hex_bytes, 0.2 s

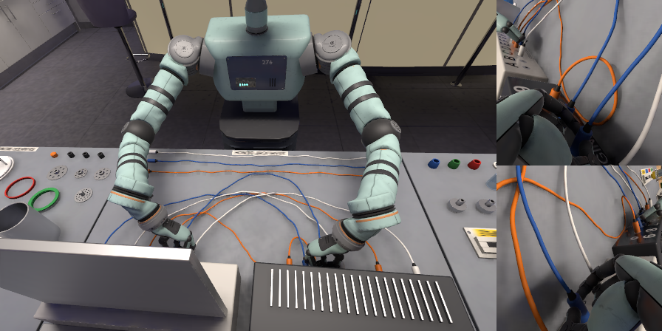R -212 598 233, -20 90 -39, 98 19 -7, 3, tips 14 27 90, 16 49 92, 5 38 53. L 140 596 191, 15 93 -34, 98 -18 -8, 2, tips 16 -28 90, 16 -48 92, 6 -38 53. Base. Camera 634, -4 75 65, 100 6 0

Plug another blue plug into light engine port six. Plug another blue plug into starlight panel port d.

800800800800800800FFF8008008008008008008008008007ED7FD805800800800FFF800800800800800800800800800800800800
